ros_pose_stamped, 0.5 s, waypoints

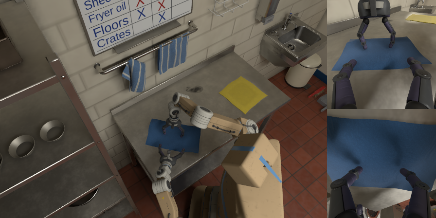R 437 -302 907, 0 17 -99, -100 0 0, 90, tips 0 -54 146, 0 53 147. L 425 -190 942, -2 -90 -43, -100 2 0, 123, tips 0 70 146, 0 -70 147. Camera 298 440 2299, 14 -55 -83, -98 -20 -3
right_pose: {position: {x: 0.4369, y: -0.3022, z: 0.9072}, orientation: {x: -0.704, y: 0.706, z: 0.060, w: 0.060}}
right_gripper: {position: 0.0905}
right_thumb: {thumb_x: 0.0000, thumb_y: -0.0541, thumb_z: 0.1464}
right_index: {index_x: 0.0000, index_y: 0.0530, index_z: 0.1468}
left_pose: {position: {x: 0.4248, y: -0.1898, z: 0.9424}, orientation: {x: 0.590, y: -0.605, z: 0.376, w: 0.381}}
left_gripper: {position: 0.1233}
left_thumb: {thumb_x: 0.0000, thumb_y: 0.0703, thumb_z: 0.1463}
left_index: {index_x: 0.0000, index_y: -0.0696, index_z: 0.1466}

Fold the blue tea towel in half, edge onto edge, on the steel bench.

right_pose: {position: {x: 0.4363, y: -0.3030, z: 0.9158}, orientation: {x: -0.704, y: 0.705, z: 0.059, w: 0.059}}
right_gripper: {position: 0.0912}
right_thumb: {thumb_x: 0.0000, thumb_y: -0.0540, thumb_z: 0.1465}
right_index: {index_x: 0.0000, index_y: 0.0534, index_z: 0.1475}
left_pose: {position: {x: 0.4258, y: -0.1944, z: 0.9404}, orientation: {x: 0.595, y: -0.599, z: 0.379, w: 0.378}}
left_gripper: {position: 0.1235}
left_thumb: {thumb_x: 0.0000, thumb_y: 0.0709, thumb_z: 0.1463}
left_index: {index_x: 0.0000, index_y: -0.0704, index_z: 0.1460}
